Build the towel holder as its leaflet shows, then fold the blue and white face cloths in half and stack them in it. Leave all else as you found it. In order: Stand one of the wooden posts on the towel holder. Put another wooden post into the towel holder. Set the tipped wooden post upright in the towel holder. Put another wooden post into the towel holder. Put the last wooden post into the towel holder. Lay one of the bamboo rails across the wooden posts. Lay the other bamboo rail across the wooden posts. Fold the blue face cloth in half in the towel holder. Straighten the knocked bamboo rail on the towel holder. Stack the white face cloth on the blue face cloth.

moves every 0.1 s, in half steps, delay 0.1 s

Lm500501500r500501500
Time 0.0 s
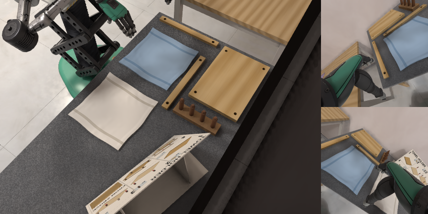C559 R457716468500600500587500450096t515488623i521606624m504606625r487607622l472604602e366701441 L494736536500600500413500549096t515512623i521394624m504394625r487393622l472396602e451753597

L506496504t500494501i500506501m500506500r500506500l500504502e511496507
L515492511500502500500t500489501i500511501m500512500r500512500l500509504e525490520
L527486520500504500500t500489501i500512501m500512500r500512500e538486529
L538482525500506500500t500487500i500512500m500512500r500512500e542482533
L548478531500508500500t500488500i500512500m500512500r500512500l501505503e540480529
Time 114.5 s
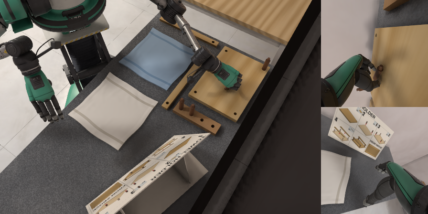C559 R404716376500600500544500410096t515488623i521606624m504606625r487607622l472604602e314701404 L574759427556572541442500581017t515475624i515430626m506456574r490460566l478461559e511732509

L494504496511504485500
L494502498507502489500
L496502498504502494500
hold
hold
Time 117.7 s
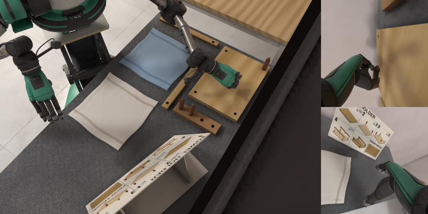C559 R404716376500600500544500410096t515488623i521606624m504606625r487607622l472604602e314701404 L573753426563565543443500582006t515468624i516439625m507455562r490458556l478458551e511731507

L500496500
L500498500
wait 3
L500496496496498504500
L499492492493496509500
L501488490487496513500
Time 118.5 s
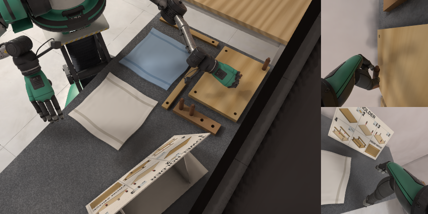C559 R404716376500600500544500410096t515488623i521606624m504606625r487607622l472604602e314701404 L573752425561566543443500582006t515468624i516439625m507455562r490458556l478458551e511731506

L503486488483496515500
L501484486479494519500
L501482482475492522500
L501482482475492522500
L503482482476494524500
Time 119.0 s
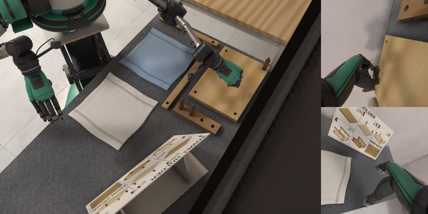C559 R404716376500600500544500410096t515488623i521606624m504606625r487607622l472604602e314701404 L573749421547582533438505578006t515468624i516439625m507455562r490458556l478458551e511731502

L503482482476494524500
L503482482476492524500
L503486480476492524500
L502488478475492522500
L502492478475492522500
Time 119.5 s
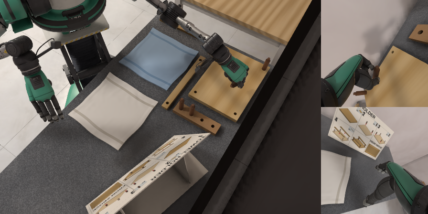C559 R404716376500600500544500410096t515488623i521606624m504606625r487607622l472604602e314701404 L573745415527595515432508573006t515468624i516439625m507455562r490458556l478458551e510730497

L500494476475492522500
L500496476476492524500
L500496476476494524500
L500496476474494524500
L500498476473492522500
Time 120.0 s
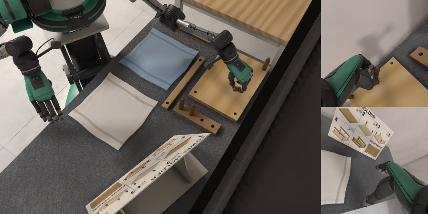C559 R404716376500600500544500410096t515488623i521606624m504606625r487607622l472604602e314701404 L573744408506600495425508566006t515468624i516439625m507455562r490458556l478458551e509730492

L500500478475492522500
L500498478475492522500
L500498478476492524500
L500498478476492524500
L500498478476494524500
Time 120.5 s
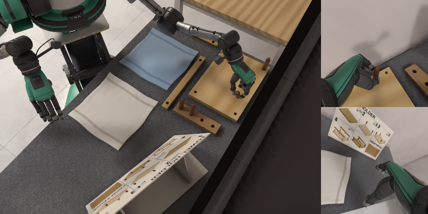C559 R404716376500600500544500410096t515488623i521606624m504606625r487607622l472604602e314701404 L572744401487595472419506559006t515468624i516439625m507455562r490458556l478458551e507730489

L500500478475494522500
L500500478475492522500
L500504478477492520500
L503510480481494517500
L505518484485496515500
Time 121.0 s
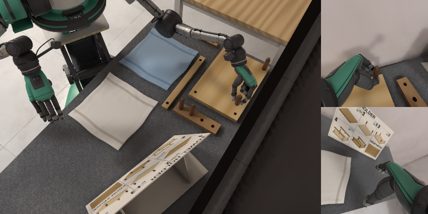C559 R404716376500600500544500410096t515488623i521606624m504606625r487607622l472604602e314701404 L572744395472583452415502553006t515468624i516439625m507455562r490458556l478458551e505731485

L505518488489496511500
L503518492492498507500
L502510496496498502500
hold
hold
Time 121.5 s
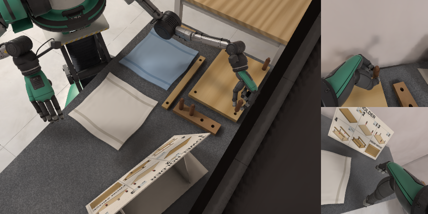C559 R404716376500600500544500410096t515488623i521606624m504606625r487607622l472604602e314701404 L573748392467577445414500551006t515468624i516439625m507455562r490458556l478458551e504731484

hold
L500504500498500498500
L500510500
L500512502498500498500
L502510502
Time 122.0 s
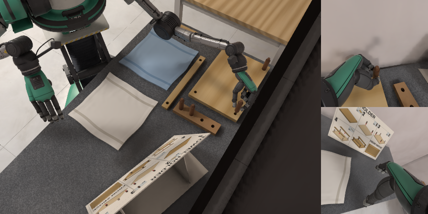C559 R404716376500600500544500410096t515488623i521606624m504606625r487607622l472604602e314701404 L573750392468577444414501551006t515468624i516439625m507455562r490458556l478458551e504732484

L502508502
L500508500
L498506500
L498504500
hold
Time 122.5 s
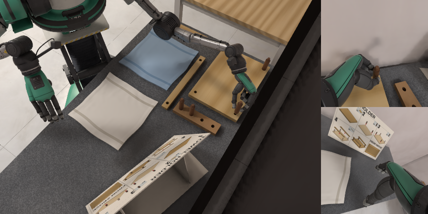C559 R404716376500600500544500410096t515488623i521606624m504606625r487607622l472604602e314701404 L573752392468576444414502551006t515468624i516439625m507455562r490458556l478458551e503732485

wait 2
L498502500
L498504500
L498506500
L500506500
L500506500
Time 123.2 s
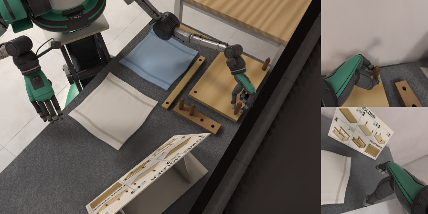C559 R404716376500600500544500410096t515488623i521606624m504606625r487607622l472604602e314701404 L572753392468577444414502551006t515468624i516439625m507455562r490458556l478458551e503733485

L500504502
L500504502
hold
hold
hold
hold
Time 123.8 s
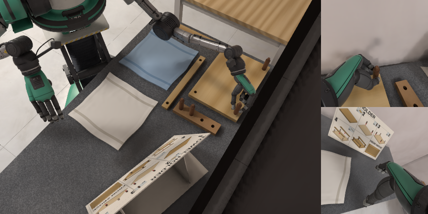C559 R404716376500600500544500410096t515488623i521606624m504606625r487607622l472604602e314701404 L572754392468576444414502551006t515468624i516439625m507455562r490458556l478458551e503733485

L500502500
L500506500
L500506500
L500506500
L500506500
L498506500
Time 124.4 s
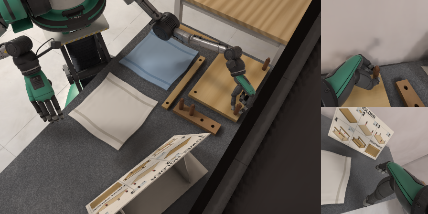C559 R404716376500600500544500410096t515488623i521606624m504606625r487607622l472604602e314701404 L573756392468576444414502551006t515468624i516439625m507455562r490458556l478458551e503733485

L498506500
L500506500
L500506500
L500508500
hold
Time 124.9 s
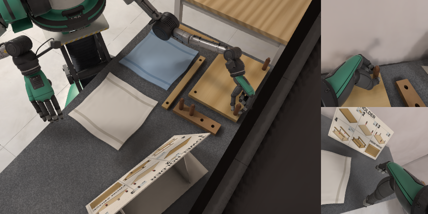C559 R404716376500600500544500410096t515488623i521606624m504606625r487607622l472604602e314701404 L572756392469576444414502551006t516468624i516439625m507455562r490458556l478458551e502733485

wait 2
Lt500493499i501507498r500499500
L500502502t500498499i500502499
L500500502t500501500i500499500r500501500
Lt500501500i500499500r500501500
L502494504t500502500i500498500
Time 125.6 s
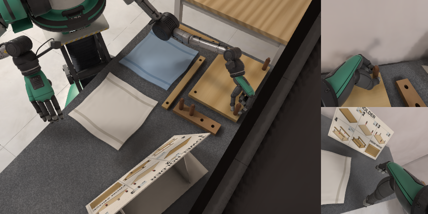C559 R404716376500600500544500410096t515488623i521606624m504606625r487607622l472604602e314701404 L572757392468576444414502551007t517469624i516438625m507455562r490458556l478458551e502733485

L505490508t500503500i500498500
L507484510t500506500i500494500m500500502r500500501l500501501
L507480514t499508500i499492500m500501506r500501504l501503503
L509474517i499492500m500501508r500501507l501503504
L511474519t499505500m499501507l500501504
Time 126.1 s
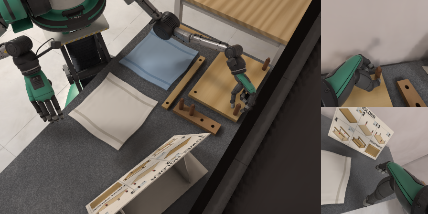C559 R404716376500600500544500410096t515488623i521606624m504606625r487607622l472604602e314701404 L574753394468577444414502551018t516476624i515430625m507456566r490459558l478460553e504733487

L507482514m499500506r500500504l500500503
Lr500501503l500500502
L500500500r500500502l501500502
Lr500500502
L498496502500502500500m500500501r500500502l500500502
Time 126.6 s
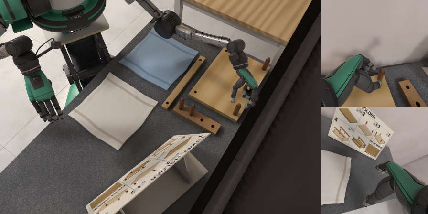C559 R404716376500600500544500410096t515488623i521606624m504606625r487607622l472604602e314701404 L575751397468576444414502551023t515479624i515427625m506457573r490460565l478460557e504733487

L493480513502504498500l500500502
L487460521506508494500
L480448523507514489500
L471450520509520487500
L459464509513524485500
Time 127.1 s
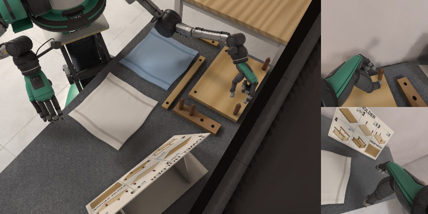C559 R404716376500600500544500410096t515488623i521606624m504606625r487607622l472604602e314701404 L572743401469580449418504557023t515480624i515427625m506457574r490460566l478460559e506733490

L449478493515524483500
L443488486515524481500
L443490486513526481500
L443492486513526483500
L445490484513526483500
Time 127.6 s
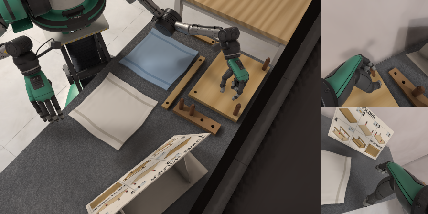C559 R404716376500600500544500410096t515488623i521606624m504606625r487607622l472604602e314701404 L559738399474590466433508574023t515480624i515427625m506457574r490460566l478460559e505733491

L445490486513526483500
L445490486515524483500
L443490488515524483500
L443490488513526483500
L443492488513526483500
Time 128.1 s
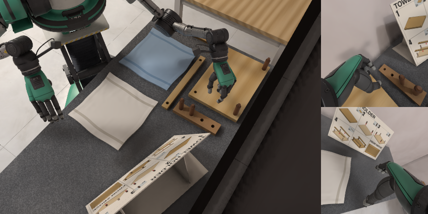C559 R404716376500600500544500410096t515488623i521606624m504606625r487607622l472604602e314701404 L544736396483597484453507588023t515480624i515427625m506457574r490460566l478460559e505732489

L443494488513524483500
L445506488513524483500
L447516488513522483500
L455524489511520487500
L465528490507516491500
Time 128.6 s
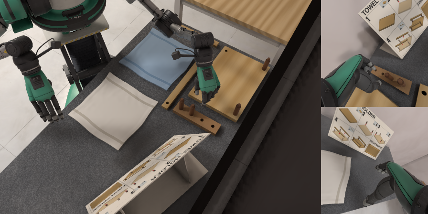C559 R404716376500600500544500410096t515488623i521606624m504606625r487607622l472604602e314701404 L531738393497600497473502596023t515480624i515427625m506457574r490460566l478460559e504732487

L479528493504508496500
L492522499502502498500
hold
hold
L500500500
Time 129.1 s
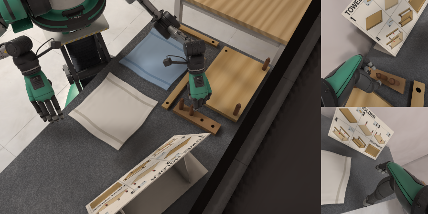C559 R404716376500600500544500410096t515488623i521606624m504606625r487607622l472604602e314701404 L527743392500600501478499598023t515480624i515427625m506457574r490460566l478460559e503734487

hold
L500500500
hold
L500500500
L502506498
L502516498
L502524498
L500528498
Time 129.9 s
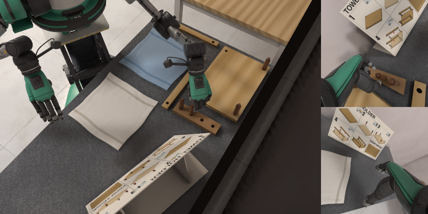C559 R404716376500600500544500410096t515488623i521606624m504606625r487607622l472604602e314701404 L528746392500600501478499598023t515480624i515427625m506457574r490460566l478460559e503734488

L500528496
L500530498
L500526500
L500520500
L500514500
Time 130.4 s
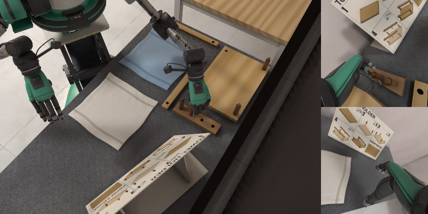C559 R404716376500600500544500410096t515488623i521606624m504606625r487607622l472604602e314701404 L528753391500600501478499598023t515480624i515427625m506457574r490460566l478460559e501737489

L500512500
hold
hold
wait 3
L498494502t500496500i500504500
L494490502
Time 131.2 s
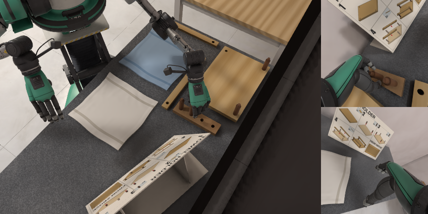C559 R404716376500600500544500410096t515488623i521606624m504606625r487607622l472604602e314701404 L528755391500600501478499598023t515479624i515427625m506457574r490460566l478460559e501737489

L494488504
L496490504t499500500i500501500
Lt500496499i501505499m500500499r500499498l501500499
Lt500502500i500499500m500500501r500499500l501501500
L500498500t500498500i500503500m500499500r500500499
